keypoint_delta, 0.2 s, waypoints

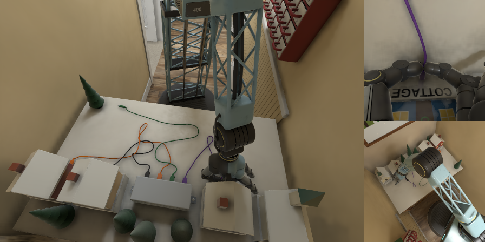R 167 656 157, 8 97 -21, 99 -10 -8, 0, tips 0 -15 158, 30 113 166, 0 9 161, -30 113 166. Base. Camera 676, 2 84 54, 100 -2 0

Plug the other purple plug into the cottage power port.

R498499493506498499497499500t500503499i500500500m500493496r500500500
